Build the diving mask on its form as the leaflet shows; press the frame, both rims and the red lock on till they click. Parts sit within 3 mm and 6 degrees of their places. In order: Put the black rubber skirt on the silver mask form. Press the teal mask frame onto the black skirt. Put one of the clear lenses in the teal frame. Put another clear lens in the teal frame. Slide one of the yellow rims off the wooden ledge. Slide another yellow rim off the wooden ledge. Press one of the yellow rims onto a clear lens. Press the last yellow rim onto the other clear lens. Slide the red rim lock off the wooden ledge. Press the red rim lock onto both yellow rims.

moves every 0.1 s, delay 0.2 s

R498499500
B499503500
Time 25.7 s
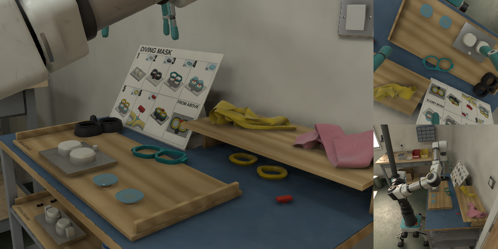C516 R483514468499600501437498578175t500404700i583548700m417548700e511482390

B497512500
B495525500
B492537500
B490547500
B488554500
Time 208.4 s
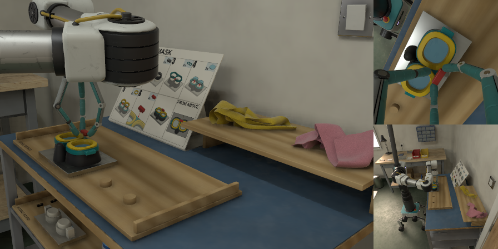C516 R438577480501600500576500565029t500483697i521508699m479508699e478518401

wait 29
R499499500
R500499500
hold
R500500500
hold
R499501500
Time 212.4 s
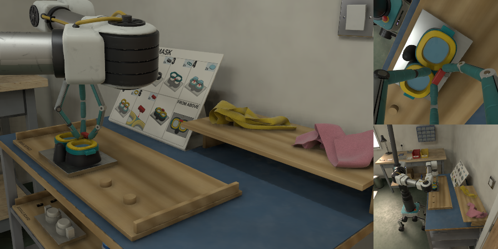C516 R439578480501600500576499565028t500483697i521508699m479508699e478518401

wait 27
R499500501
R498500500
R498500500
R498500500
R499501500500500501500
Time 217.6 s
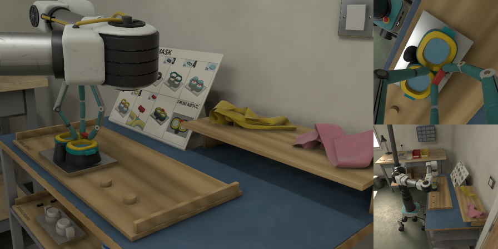C516 R438578480500600500576500565031t500481698i522509699m479509699e478519400

hold
hold
Rm505500499
hold
Ri495500499
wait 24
R498499500t500499500i495501499
R497499499i496501499m504501499
Rt500498501i497501500m503501500
Rt500498501i497501500
Ri498501500m502500500
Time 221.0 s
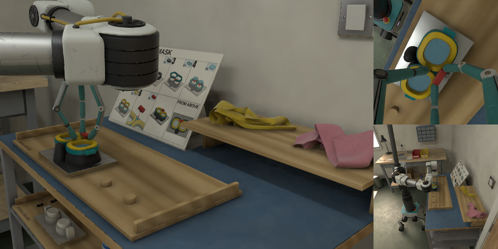C516 R438578480500600500576500565033t500479698i522510699m478510699e478519400

Rt500499500m502500499
hold
hold
Rm502500500
hold
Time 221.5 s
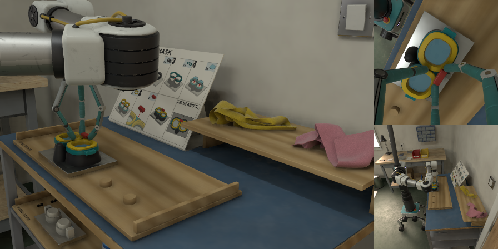C516 R438578480500600500576500565036t500477699i522511699m478511699e478519400

Rt500499500i498501499
R498499500t500497501i500502500m500501500
Rt500495501i502503500m498503500
Rt500495500i503503500m497503500
Rm497503500
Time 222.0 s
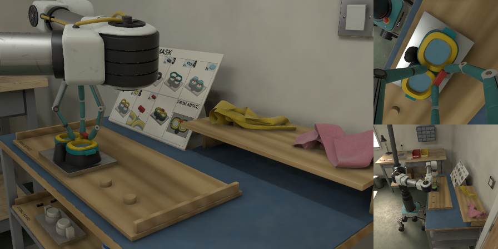C516 R438578479500600500576500565038t500475699i523512699m477512699e478519400

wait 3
R499498500
hold
R499497500
hold
R499497500
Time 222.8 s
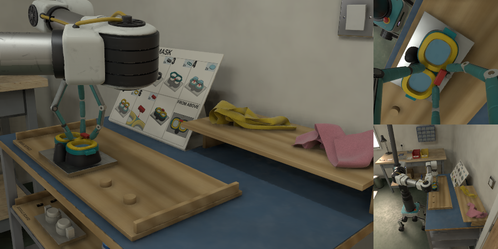C516 R438578479500600500576500565046t500471699i525515699m474515699e478519400

hold
hold
hold
R498497500
R498496499
R498494500
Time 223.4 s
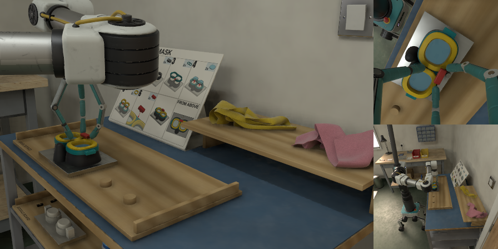C516 R438577479500600500576500565046t500471699i525515699m474515699e478518400

R498493500500499499500t500502500i498499500m502499500
R499493500t500507500i493496500m507496500
R499494500500498500500t500511500i490494500m510494500
R499495500500498500500t500511500i490494500m510494500
R499497500500497500500t500501500i499499500m501499500
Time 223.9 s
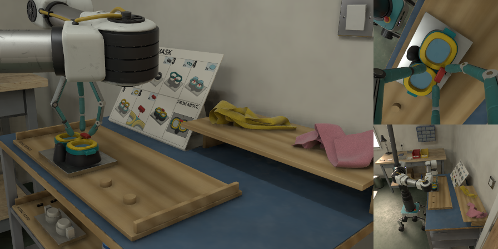C516 R438575479501600500575499566037t500475699i521512699m478512699e478517400

R499498501t500510497i487493496m513493496
R499499501500498499500t500501500i499499500m502499500
R499499501500498499500t500502501i497499501m503499501
Rt500499501i499499501m501500501
R499499500501498500500t500516494i480488491m520488491
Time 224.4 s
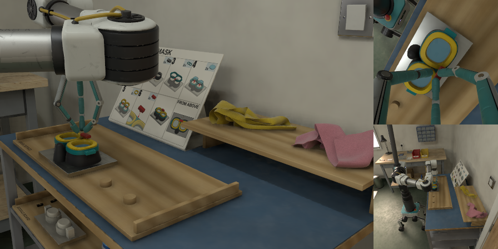C516 R438575479501600500573499568015t500485699i511507699m489507699e478517401

Rt500501500i501500500m499500500
R499499500500499500500t500505499i495497498m505497498
Rt500495503i507505503m493505503
R499500501t500497502
hold
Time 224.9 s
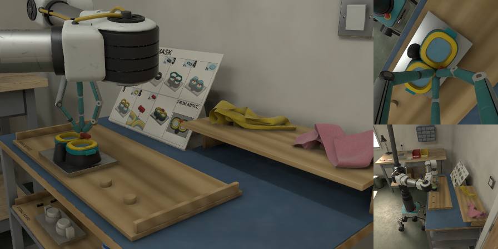C516 R438575479501600500572499570002t500491698i506503697m494503697e478517400

R499500500
R499500500
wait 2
R498500500
hold
R498501500
R499501500
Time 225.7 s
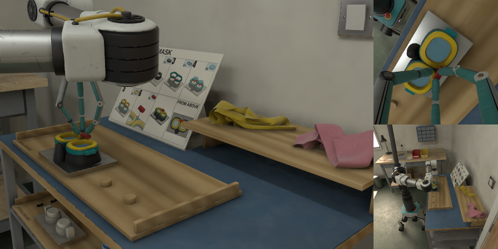C516 R438575480501600500572499570013t500487700i511506699m488507699e478517400

R499501500
hold
R499500500
R498500500
hold
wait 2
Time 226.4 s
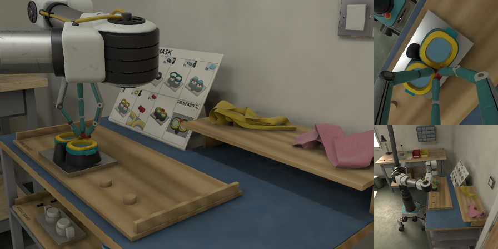C516 R438576479501600500572499570013t500487700i511506699m488507699e479518400

R499500501500501500500
R499500501500502500500i500501501
R498500501500503500500m500500501
R498499500500503500500
R499499500500504500500i501501501
R499500501500504500500
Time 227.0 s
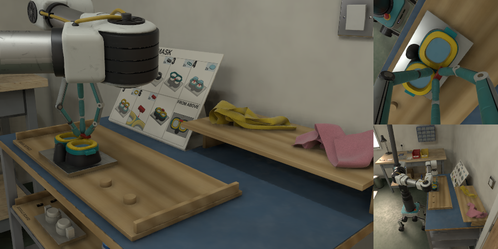C516 R438576480501600500573499568013t500487700i511506699m488507699e478518400

R499500501500504500500i501500500
hold
R498499501500502499500
Rm500501500
hold
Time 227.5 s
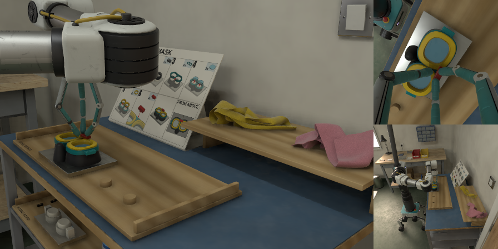C516 R438576480501600500577499564013t500487700i511506700m488506700e478518400

R499499500
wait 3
R499500500
R499501500
R499502500
R498503500i499500500
Rm500500499
R498504499
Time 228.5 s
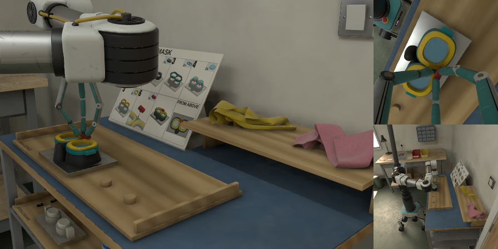C516 R438576480502600501577498564014t500487700i512506699m488507700e478518401

Ri500501500
R499504499500501501500m500500501
R499504499499502501500
R499503500499503500500
R498503500499504500500i500501501
R498503500499504500500
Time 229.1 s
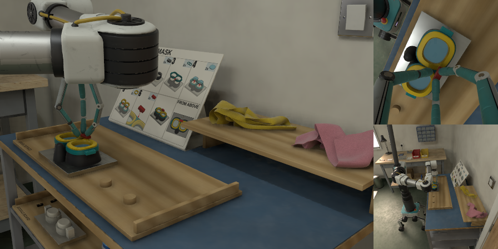C516 R438576480501600501578498563014t500487700i512506699m489507699e479518400

R498503500500504500500
R498503500500504500500
Ri500502502
R498503500499502500500i500503502m500499502
hold
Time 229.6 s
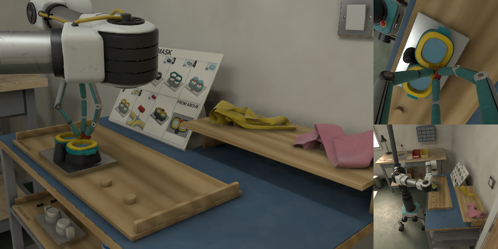C516 R438576480502600501581498558013t500487700i511506699m489507699e478518401

R499504500499501501500
hold
Ri501504501
hold
hold
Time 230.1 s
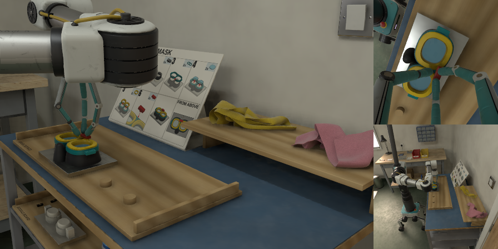C516 R438576480502600500582498557013t500487700i511505700m489507700e478518401

R498503499i501505501m499499500
R498501499i502505501e501498496
R498499499
R498497499t500498500i504505501m497499501
R498496500500500500500t500492500i509507500m492503500
R498495500500499500500t500487500i515509500m489507500
R498496500500497499500t500486500i512505499m488508499
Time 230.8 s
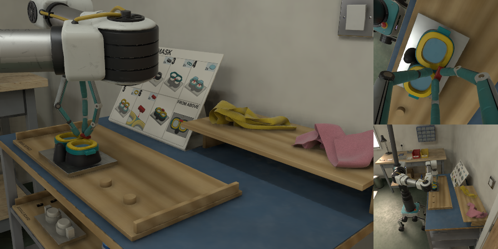C516 R438576480501600500582499557017t500486700i513510700m487506700e478517400

R498497500500496499500i507501500
R498498500500496500500
R498498499500495500500i500499500m499501500
R498498499500495500500
R498499499500495500500
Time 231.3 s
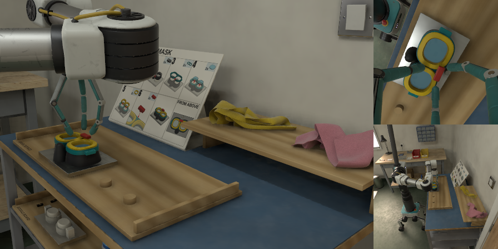C516 R438575480501600500580499561047t500470700i527515700m474515699e478516401

R498499499500496500500
R498500499500496500500
R498500499500496500500
R498500500500497500500
R499499500
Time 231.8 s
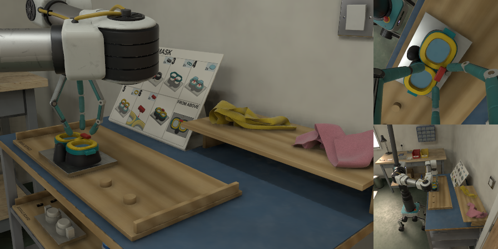C516 R438575479501600500575499566047t500470700i526515700m474515699e479516400

R499499500
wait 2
R499497500t500495500i504502500m496503500
R499493500t500489500i509505500m491506500
R499488500t500484500i513508500m487508500
R498484500t500483500i515509500m485509500
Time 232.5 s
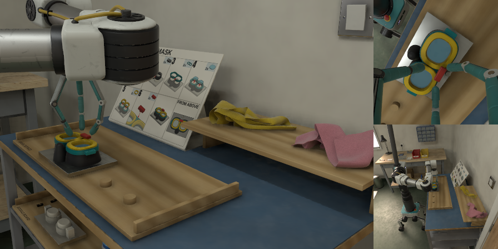C516 R438575479501600500574499567049t500469700i527515700m473515699e479516400

R499479500t500484500i515508500m485508500
R499476501
R500474501e499478498
R500474501e498470497
R500474501i500501500e498472496
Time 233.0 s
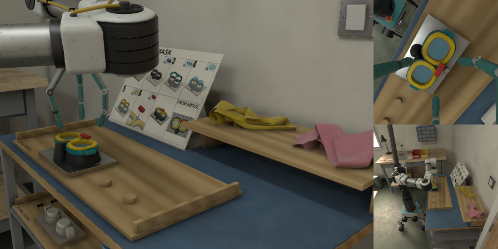C516 R438568479501600501574499567097t500445700i548527700m453527700e478513400

R501474502
R501474502
R500473502
R500473501e496478498
R501473502e495474497
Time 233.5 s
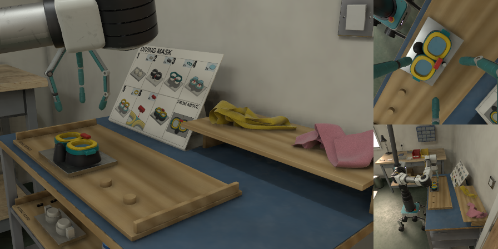C516 R439557480501600501574499567100t500444700i549528700m451528699e477502400

R500476502e495476497
R500479502e496484499
R500484501e498491498
R500488501
R499492501
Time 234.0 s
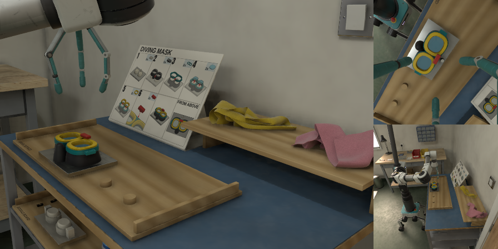C516 R439547480501600500574499567100t500444700i548528700m451528699e475493400

hold
hold
hold
hold
hold
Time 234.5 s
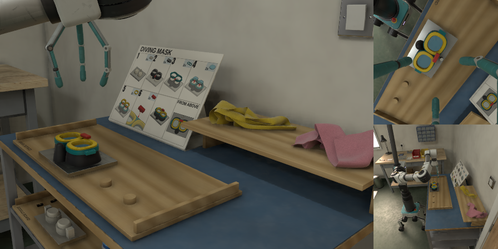C516 R440544481501600500574499567100t500444700i548528700m451528699e475491400

hold
hold
hold
hold
hold
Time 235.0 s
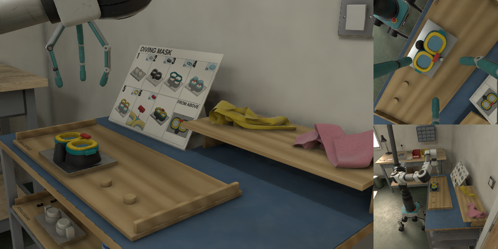C516 R440544481501600500574499567100t500444700i548528700m451528699e475491400

hold
hold
hold
hold
hold
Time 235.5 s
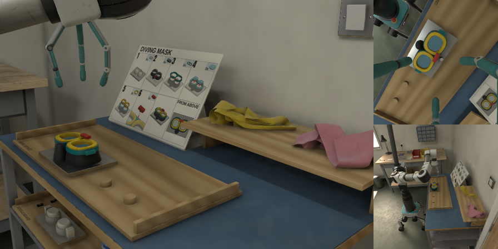C516 R440544481501600500574499567100t500444700i548528700m451528699e475491400

done
